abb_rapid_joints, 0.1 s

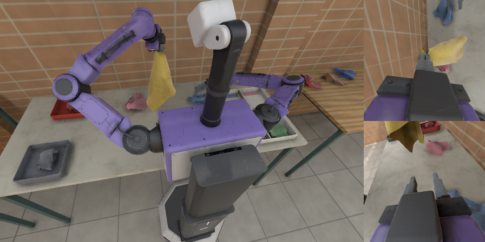R joints 97 63 65 104 -3 -47 -80, 508 -120 985, 10 91 -39, 99 -11 -1, 44. L joints 119 48 105 110 -53 -98 -15, 488 96 1288, 58 -35 -74, -70 25 -67, 2. Torso joints 755. Base. Camera -283 189 1667, 63 -17 -76, -23 -97 3
T_ROB_R: MoveAbsJ [97.3,62.7,64.6,103.5,-2.6,-47.1,-80.0], vmax, fine, tool0;
T_ROB_R: g_MoveTo 43.7;
T_ROB_L: MoveAbsJ [119.5,48.0,104.6,109.6,-52.7,-98.0,-14.9], vmax, fine, tool0;
T_ROB_L: g_MoveTo 2.4;
Set_torso [754.8];
Set_base [0.0,0.0,0.0];

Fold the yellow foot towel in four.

T_ROB_R: MoveAbsJ [95.3,61.3,65.9,100.7,-0.1,-50.4,-82.1], vmax, fine, tool0;
T_ROB_L: MoveAbsJ [118.4,47.6,106.0,109.2,-52.1,-99.6,-24.2], vmax, fine, tool0;
T_ROB_L: g_MoveTo 5.3;
